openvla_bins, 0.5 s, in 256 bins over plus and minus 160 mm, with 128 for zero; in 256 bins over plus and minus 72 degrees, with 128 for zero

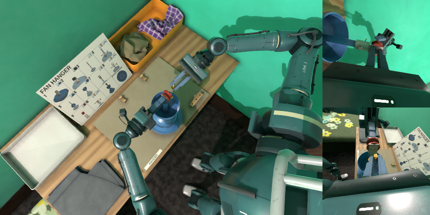R 54 -87 751, -70 64 31, -70 -70 -14, 12. L 2 -26 731, 68 -70 23, 1 -30 -95, 9. Base. Camera 1059, 0 -30 -95

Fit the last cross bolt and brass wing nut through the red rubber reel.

128 128 128 128 128 128 0 128 127 126 128 128 128 0 128 128 128
